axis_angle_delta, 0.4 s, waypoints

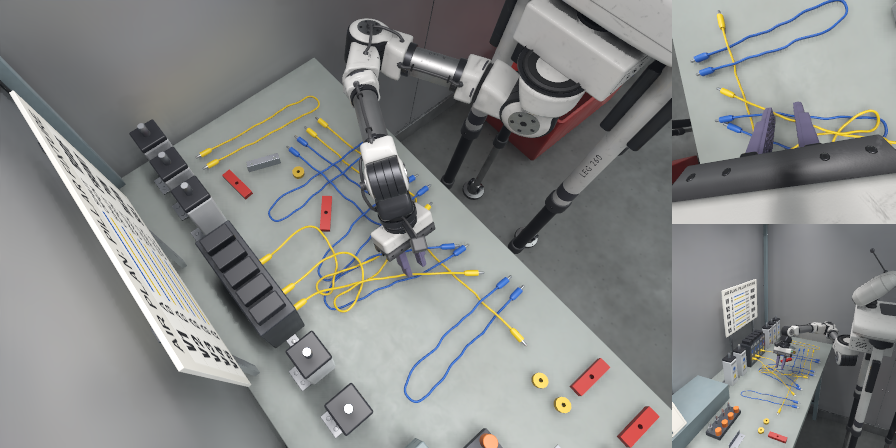R 615 69 994, 4 50 -87, 100 -7 1, 25. Base. Camera 885 192 1846, -23 -32 -92, -76 64 -3

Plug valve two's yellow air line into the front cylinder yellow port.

position: -7.8 5.6 -1.0; rotation: 0.00 0.02 1.00 38.2
